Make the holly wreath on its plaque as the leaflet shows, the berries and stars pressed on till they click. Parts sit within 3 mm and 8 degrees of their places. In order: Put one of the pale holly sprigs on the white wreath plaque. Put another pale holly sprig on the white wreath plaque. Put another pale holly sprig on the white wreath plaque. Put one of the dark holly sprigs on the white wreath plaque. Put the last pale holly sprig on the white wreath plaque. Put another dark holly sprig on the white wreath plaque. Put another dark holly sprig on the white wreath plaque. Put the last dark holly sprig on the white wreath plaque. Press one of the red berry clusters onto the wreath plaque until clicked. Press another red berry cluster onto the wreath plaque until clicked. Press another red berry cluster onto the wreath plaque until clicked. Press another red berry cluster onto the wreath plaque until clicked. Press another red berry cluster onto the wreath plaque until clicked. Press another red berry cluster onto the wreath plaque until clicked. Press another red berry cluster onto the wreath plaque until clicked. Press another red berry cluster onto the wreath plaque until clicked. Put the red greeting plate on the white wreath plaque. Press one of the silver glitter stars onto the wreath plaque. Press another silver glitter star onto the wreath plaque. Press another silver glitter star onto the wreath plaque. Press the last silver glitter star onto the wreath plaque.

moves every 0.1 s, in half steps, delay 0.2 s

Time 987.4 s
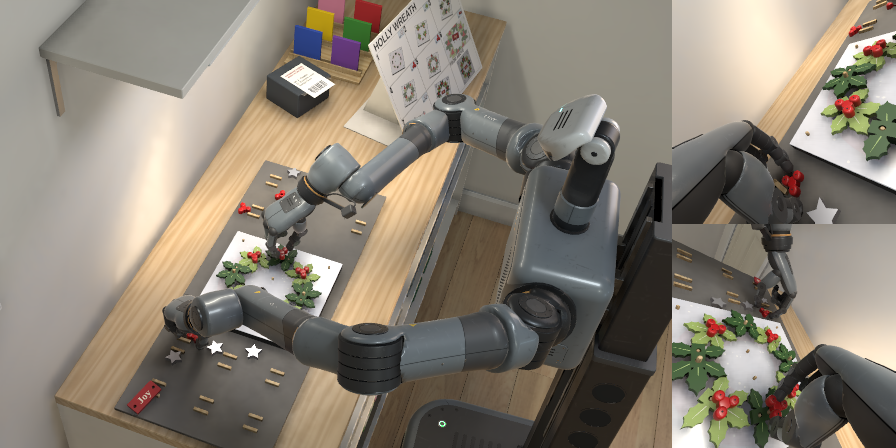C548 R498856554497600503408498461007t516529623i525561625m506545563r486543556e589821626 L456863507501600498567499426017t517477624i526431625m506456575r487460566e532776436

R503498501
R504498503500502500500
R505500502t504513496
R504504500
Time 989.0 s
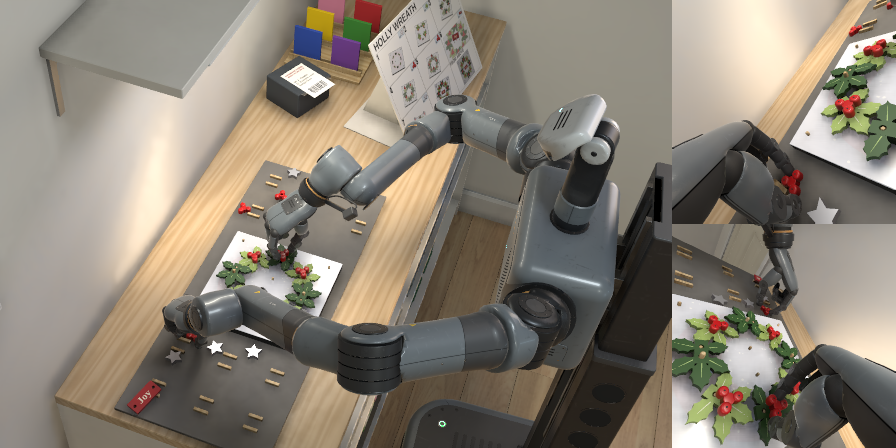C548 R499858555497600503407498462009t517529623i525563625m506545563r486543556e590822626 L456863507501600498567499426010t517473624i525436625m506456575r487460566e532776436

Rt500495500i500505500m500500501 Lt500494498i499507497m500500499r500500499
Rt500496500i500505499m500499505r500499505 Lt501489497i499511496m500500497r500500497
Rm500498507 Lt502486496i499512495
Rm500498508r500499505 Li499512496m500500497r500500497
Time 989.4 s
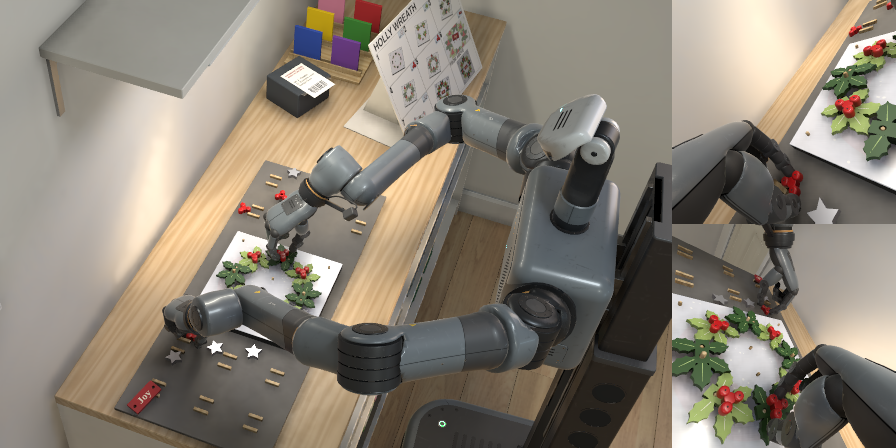C548 R499858555497600503407498462014t517525623i525567625m506545564r486543556e590822626 L456863507501600498567499426008t516472623i525438625m506456574r487460566e532776436

Rm500500506r500499505 Lm500500497r500500497
Rm500501504r500499505 Lm500500497
Rm500501503r500499504 Lm500500497r500500497
Ri500499501
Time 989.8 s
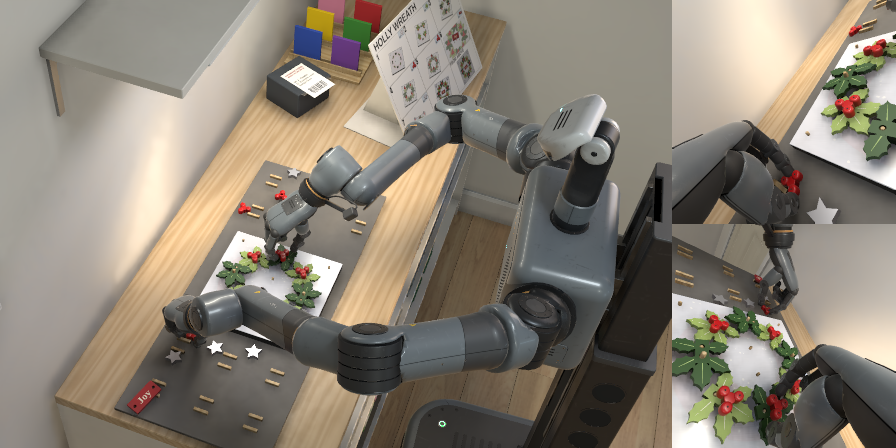C548 R499858555497600503407498462016t517524623i526570624m506543573r487541564e590822626 L456863507501600498567499426006t516470623i525438625m506456570r487460562e532776436

Lt503488497m500500497r500500497
Rr500500501 L500498500
R501490502 L501488502
R502478504500502500500 L504476503m500500497r500499499
R491464518500512500500 L524462512500508500500
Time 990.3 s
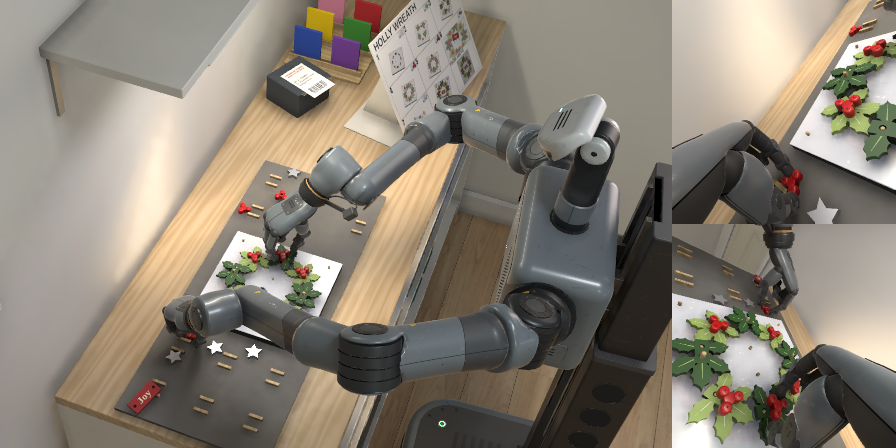C548 R499858555497600503407498462016t517524623i526569625m506544575r487541566e590822626 L456863507501600498567499426007t516470623i525438625m506456567r487460558e532776436

R477458539499526498500 L550452524500516500500
R461466565499542498500 L582454537500526500500i499513496m500499499r500499499
R449480585499554498500 L605462547500534500500e522472477
R444502598496562497500 L599478544499532498500e517478485
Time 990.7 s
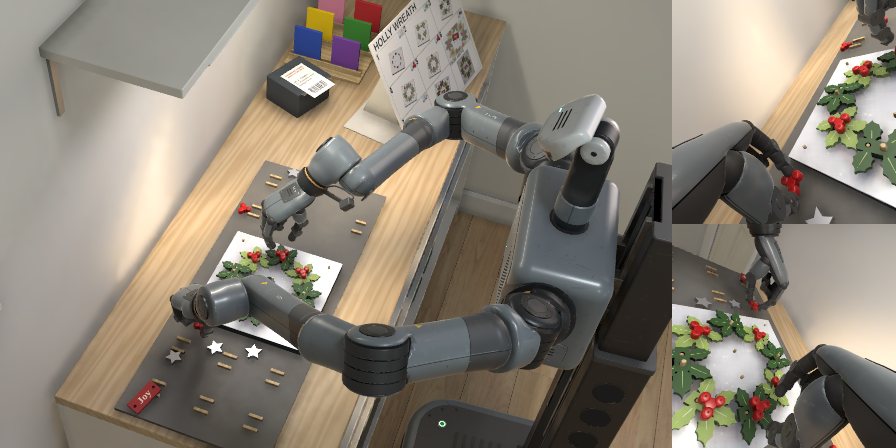C548 R495850561498600503403499475016t517524623i525569625m506544575r487541567e589819627 L463854510500600499560499420007t516470623i525438625m506456564r487459558e536771431

R445526602496564497500 L578494534499526498500e508490494
R447548599497562499500 L547508521501516497500
R447560590500556500500 L520512508
R461556565500540500500
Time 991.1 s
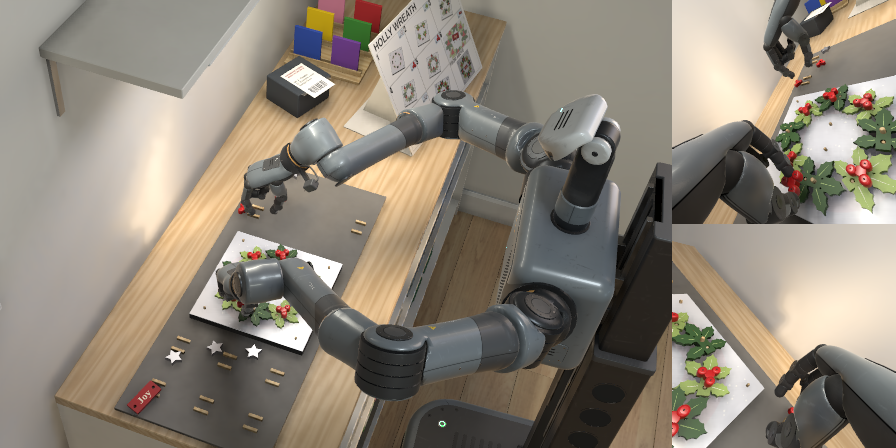C548 R483852582501600500402501521016t517524623i525569625m506544575r487541567e586820624 L483850519499600498542499409007t516471623i525439625m506455563r487458557e538768429

R480540535500522500500
R494524514501510502500
L503500501
hold
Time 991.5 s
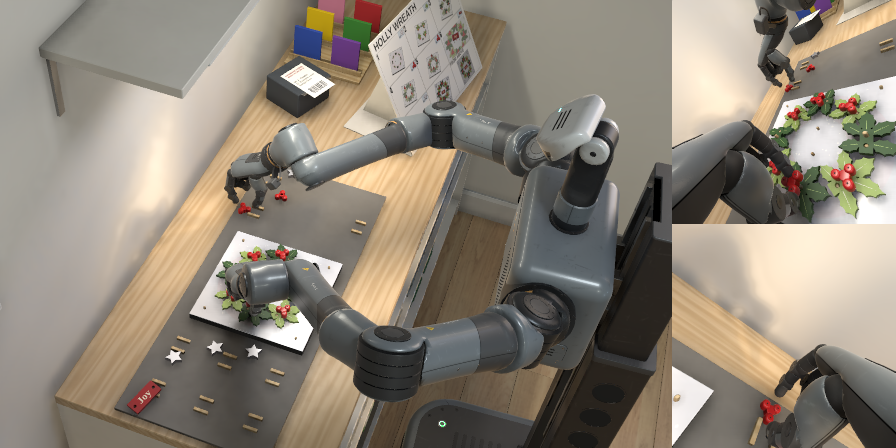C548 R475863595502600499411502545016t517524623i525569625m506544575r487541567e583823621 L484852519500600499541499409007t516471623i525439625m506455563r487458557e538768429

hold
hold
R502502499 L499502498501502502500
L499502498502506504500
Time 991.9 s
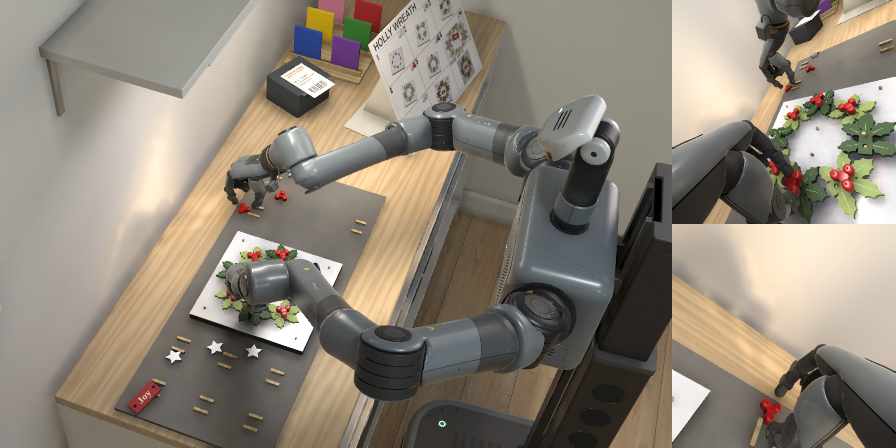C548 R475863595501600499411501546016t517524623i525569625m506544575r487541567e583823621 L484852520500600499541499409007t516471623i525439625m506455563r487458557e538768429

R501506497 L499504498502506504500
R499510498 L497506499
R500512500 L499508498
R502510499 L500508500
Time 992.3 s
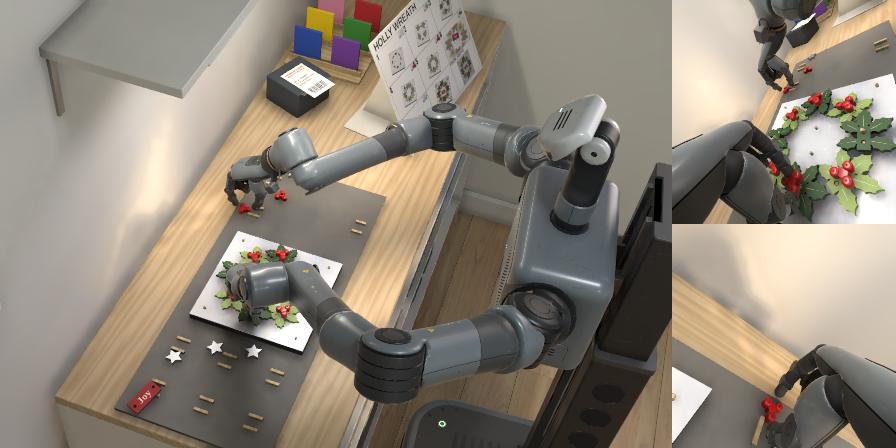C548 R475864594501600500411501546016t517524623i525569625m506544575r487541567e584823621 L484853519498600500538500407007t516471623i525439625m506455563r487458557e538769428

R502506499 L502506499
R499504498 L502508499
hold
L500500500500500500500
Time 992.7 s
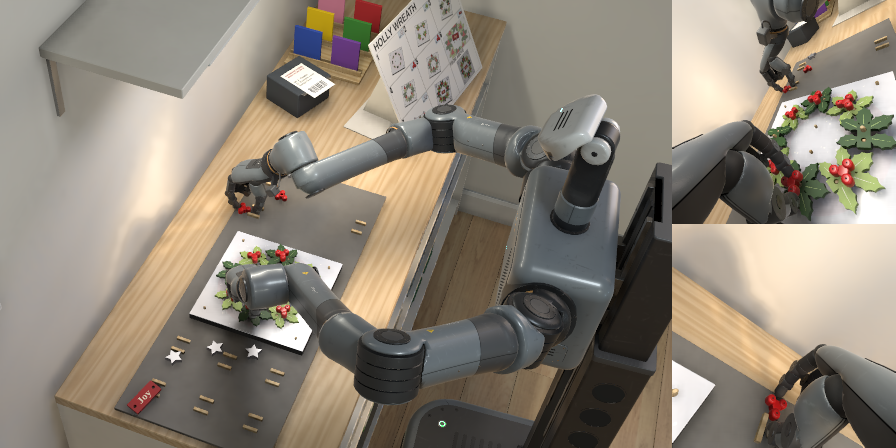C548 R475866594501600500411501546016t517524623i525569625m506544575r487541567e584824620 L483853519498600500538501408007t516471623i525439625m506455563r487458557e538770429

hold
hold
R500498500t500500501 Lt504488497r500499500
hold
